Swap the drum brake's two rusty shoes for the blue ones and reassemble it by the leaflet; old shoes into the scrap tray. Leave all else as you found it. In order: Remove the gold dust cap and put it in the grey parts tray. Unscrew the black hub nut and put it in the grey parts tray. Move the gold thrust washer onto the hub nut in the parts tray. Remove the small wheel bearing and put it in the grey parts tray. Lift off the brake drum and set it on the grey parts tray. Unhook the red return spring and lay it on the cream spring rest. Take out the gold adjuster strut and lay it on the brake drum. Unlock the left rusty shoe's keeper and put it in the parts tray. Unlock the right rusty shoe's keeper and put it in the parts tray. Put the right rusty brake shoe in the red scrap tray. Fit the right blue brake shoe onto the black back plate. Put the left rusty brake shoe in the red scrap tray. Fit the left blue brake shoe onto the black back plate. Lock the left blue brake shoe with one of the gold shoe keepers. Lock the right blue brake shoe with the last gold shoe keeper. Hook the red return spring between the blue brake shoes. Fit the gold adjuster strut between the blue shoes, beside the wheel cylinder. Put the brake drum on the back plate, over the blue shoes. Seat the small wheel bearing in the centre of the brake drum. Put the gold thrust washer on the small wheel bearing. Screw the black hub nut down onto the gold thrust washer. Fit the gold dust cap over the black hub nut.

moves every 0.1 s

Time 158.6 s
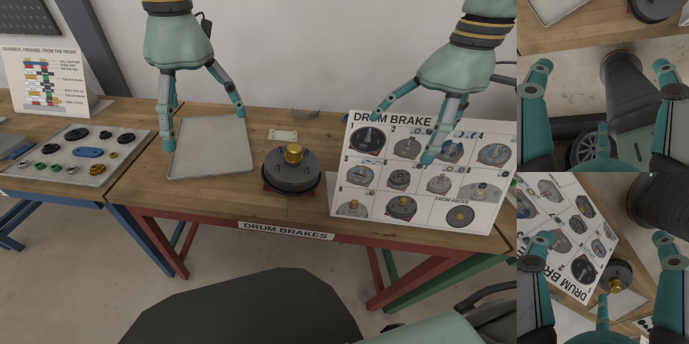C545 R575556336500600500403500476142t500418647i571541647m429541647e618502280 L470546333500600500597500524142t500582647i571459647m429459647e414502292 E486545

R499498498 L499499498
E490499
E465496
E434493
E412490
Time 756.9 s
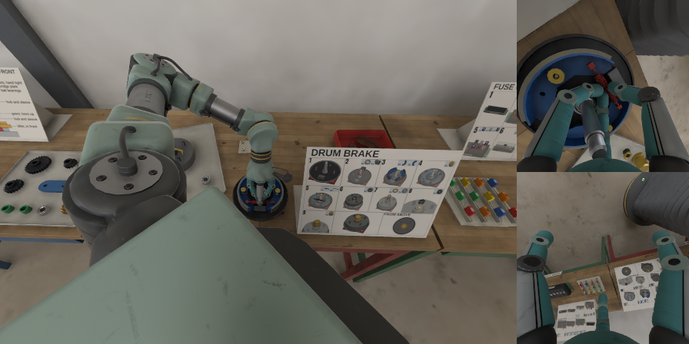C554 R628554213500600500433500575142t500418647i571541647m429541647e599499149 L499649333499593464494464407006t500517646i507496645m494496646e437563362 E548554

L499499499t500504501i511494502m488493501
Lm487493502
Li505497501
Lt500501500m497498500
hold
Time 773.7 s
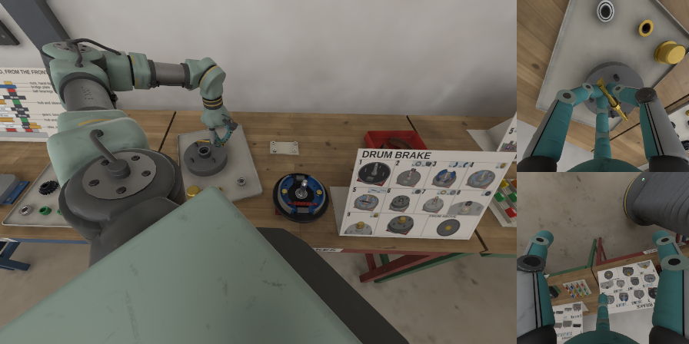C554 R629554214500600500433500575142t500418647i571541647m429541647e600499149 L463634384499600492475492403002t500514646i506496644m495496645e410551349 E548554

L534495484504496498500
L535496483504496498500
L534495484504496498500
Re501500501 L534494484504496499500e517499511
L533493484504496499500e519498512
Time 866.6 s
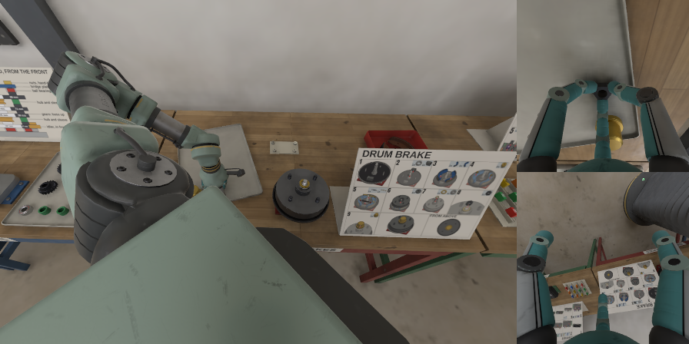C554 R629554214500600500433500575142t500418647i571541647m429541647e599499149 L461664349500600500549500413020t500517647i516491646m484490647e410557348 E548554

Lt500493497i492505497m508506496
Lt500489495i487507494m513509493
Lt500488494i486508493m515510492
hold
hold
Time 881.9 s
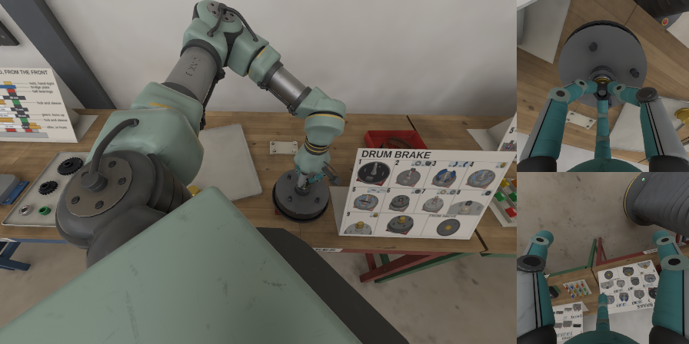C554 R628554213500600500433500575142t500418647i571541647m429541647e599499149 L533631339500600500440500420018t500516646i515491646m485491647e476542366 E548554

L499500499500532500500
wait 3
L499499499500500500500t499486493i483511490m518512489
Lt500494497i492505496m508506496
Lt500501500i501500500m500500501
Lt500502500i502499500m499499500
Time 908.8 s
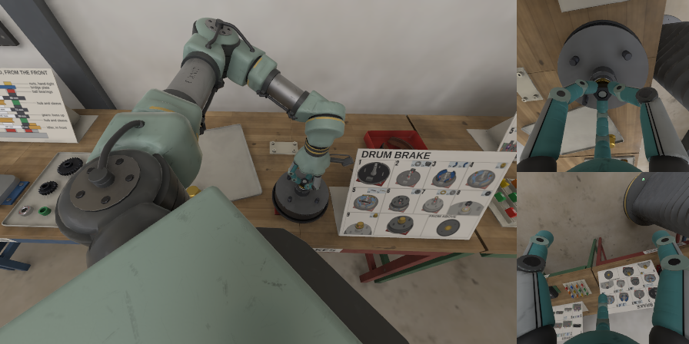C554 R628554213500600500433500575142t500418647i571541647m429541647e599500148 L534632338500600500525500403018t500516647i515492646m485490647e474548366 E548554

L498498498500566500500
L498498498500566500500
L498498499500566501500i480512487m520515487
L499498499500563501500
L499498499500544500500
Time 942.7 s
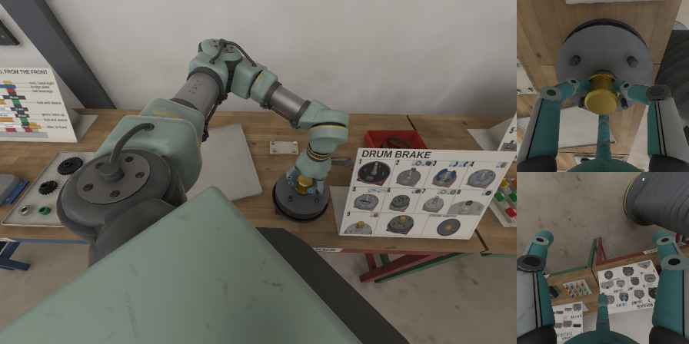C554 R628554214500600500433500575142t500418647i571541647m429541647e599499149 L534635339497600504545505411040t500525645i523483647m472486647e475557366 E548554

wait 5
L499500499
hold
L499501499
L499502499499500499500
L499503499
hold
hold
L499502500
L499501500
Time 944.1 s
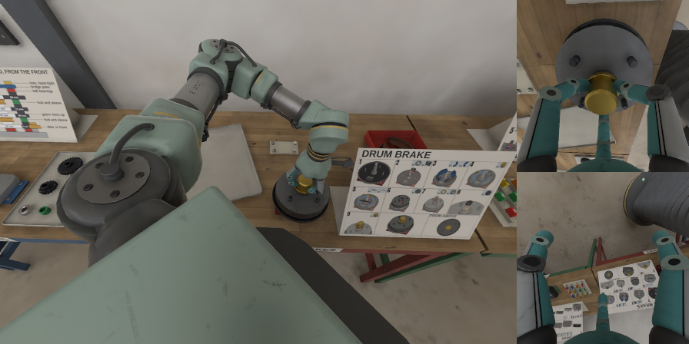C554 R628554214500600500433500575142t500418647i571541647m429541647e599499149 L534635339497600504545505411041t500525645i523483647m472486647e475557366 E548554

L499500500
L499499500
L499498500
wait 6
L499497499
L499496499
hold
hold
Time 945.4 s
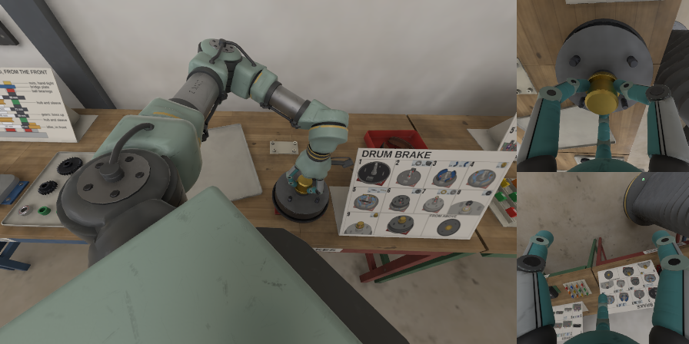C554 R628554213500600500433500575142t500418647i571541647m429541647e598499149 L534635338497600504545505411040t500525645i523484647m472486647e474557366 E548554

hold
hold
hold
L499498499
hold
hold
hold
L499499499
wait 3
L499499500500500500500t500468481i459527465m546524465
Lt500479490i470521479m535518479
Lt500501499i494507495m511504495
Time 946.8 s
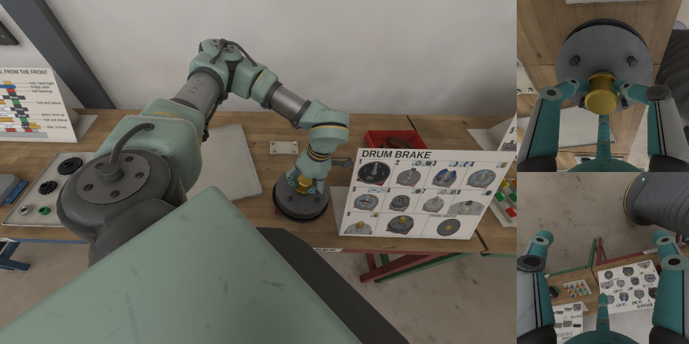C554 R628554213500600500433500575142t500418647i571541647m429541647e599499149 L534635338497600505545506411041t500525645i523484647m472486647e475557366 E548554

Lt500515502i512496500m493494499
Lt500518502i514495500m491492500
L499498499t500517502i516493501m489491500
Lt500506500i507497500m494495500
Lt500499500i502499500m499499500
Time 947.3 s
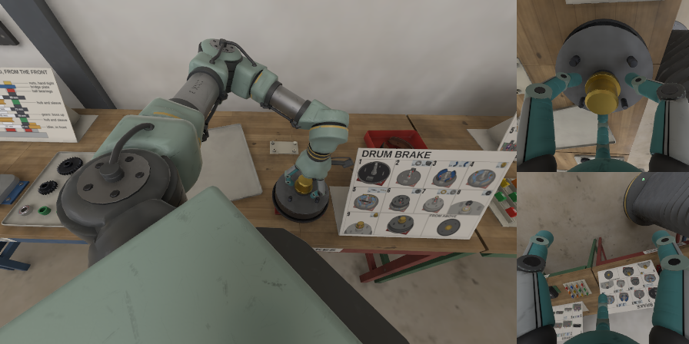C554 R628554213500600500433500575142t500418647i571541647m429541647e599499149 L534635338497600504545505411071t500544647i538479647m463478646e475557366 E548554

Lt500498500i499500500
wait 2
L499491500500500499500
L499481499
L499470499
L497464499
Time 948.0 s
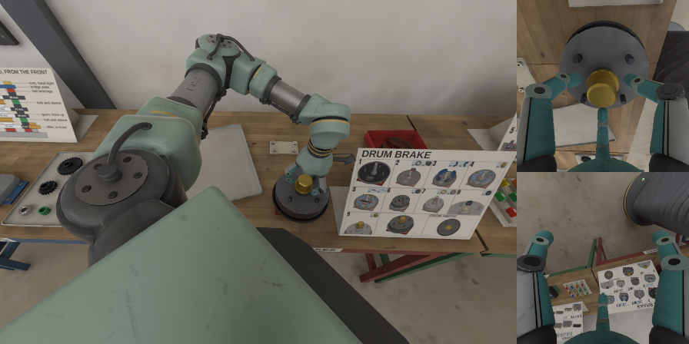C554 R628554213500600500433500575142t500418647i571541647m429541647e599499149 L534630338498600504545505411069t500542647i537479647m464479646e474554366 E548554

L496461499
L493462499
L484469498
L473477497
L464484496
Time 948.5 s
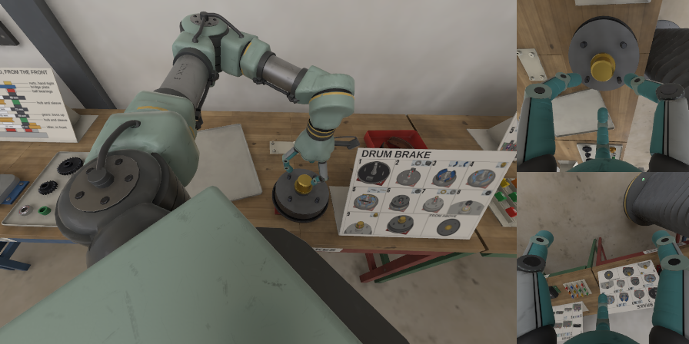C554 R628554213500600500433500575142t500418647i571541647m429541647e598499149 L530615338498600504545505411069t500542647i537479647m464479647e468546367 E548554

L461487496
L460490496
L461491496
L461491496
L462490496
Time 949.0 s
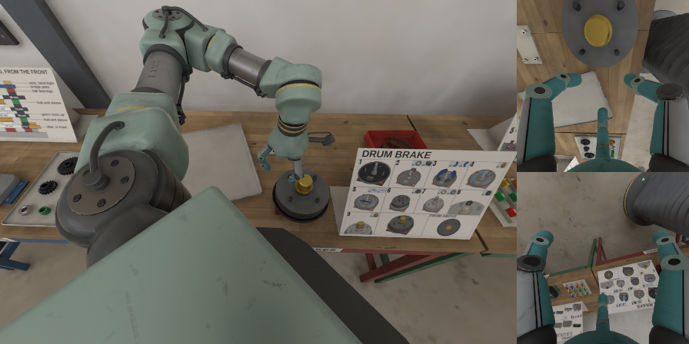C554 R628554214500600500433500575142t500418647i571541647m429541647e599499149 L513611336499600504545505411069t500542647i537479647m464479647e452544366 E548554

L461490496
L461491496
L467492498499500501500
L479495500
hold
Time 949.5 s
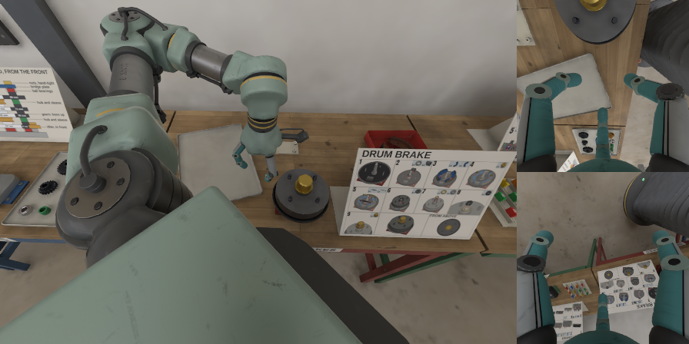C554 R628554214500600500433500575142t500418647i571541647m429541647e599499149 L499607335498600504545504411069t500542647i537479647m464479647e436543362 E548554

hold
hold
hold
hold
hold
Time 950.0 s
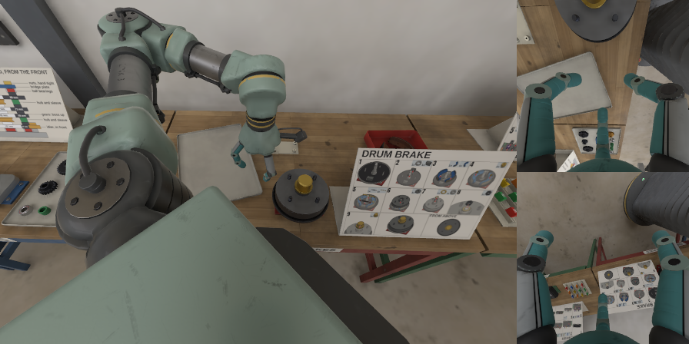C554 R628554214500600500433500575142t500418647i571541647m429541647e599499149 L498607336498600503545504411069t500542647i537479647m464479647e435543362 E548554

hold
hold
hold
hold
hold
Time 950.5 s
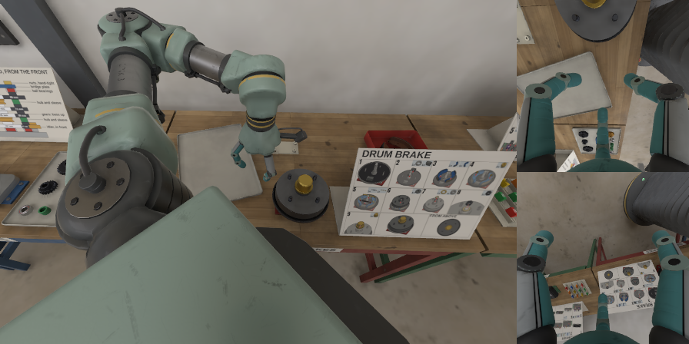C554 R628554214500600500433500575142t500418647i571541647m429541647e599499149 L498607336498600504545504411069t500542647i537479647m464479647e436543362 E548554

hold
hold
hold
hold
hold
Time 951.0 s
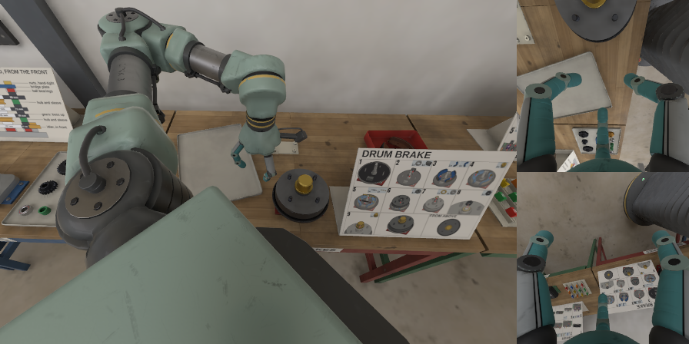C554 R628554214500600500433500575142t500418647i571541647m429541647e599499149 L498607336498600503545504411069t500542647i537479647m464479647e436543362 E548554

done
